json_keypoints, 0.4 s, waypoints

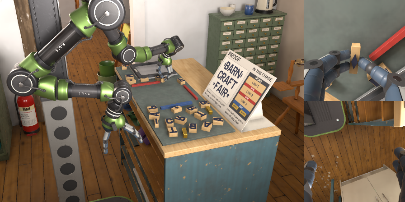R 108 -225 96, 27 -3 -96, 96 -11 27, 126, tips 0 -75 146, 12 74 147, -12 74 147. L 522 435 58, 0 0 -100, -64 76 0, 9, tips 0 14 144, 12 -13 146, -12 -13 146. Base. Camera -111 -1318 876, 27 84 -47, 95 -30 -1
{"right": {"points": [76.0, -221.5, 211.5, 38.3, -217.2, 76.2, 178.0, -233.6, 115.6], "thumb": [0.0, -74.9, 145.6], "index": [11.5, 73.7, 146.7], "middle": [-11.5, 73.7, 146.7]}, "left": {"points": [522.7, 435.3, 178.2, 513.0, 446.1, 58.2, 531.9, 423.7, 58.3], "thumb": [0.0, 13.6, 144.5], "index": [11.5, -12.8, 146.3], "middle": [-11.5, -12.8, 146.3]}, "base": [0.0, 0.0, 0.000]}

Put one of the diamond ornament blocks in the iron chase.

{"right": {"points": [75.9, -221.5, 211.4, 38.3, -217.3, 76.1, 178.0, -233.7, 115.7], "index": [11.5, 73.6, 146.8], "middle": [-11.5, 73.6, 146.8]}, "left": {"points": [511.5, 484.5, 216.8, 505.5, 492.2, 96.8, 516.7, 475.6, 96.8], "thumb": [0.0, 4.6, 140.8], "index": [11.5, -4.7, 143.5], "middle": [-11.5, -4.7, 143.5]}}
